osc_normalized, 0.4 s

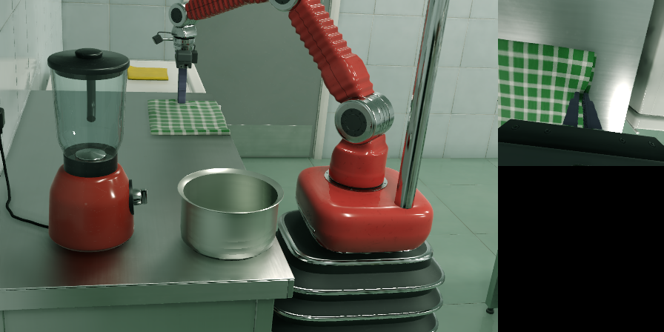R 467 -473 17, 0 0 -100, -4 -100 0, 10. Camera 690 1697 693, -19 -90 -38, -98 18 7

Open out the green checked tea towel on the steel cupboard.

[-0.002, 0.000, 0.007, 0.000, 0.000, 0.000, 0.90]
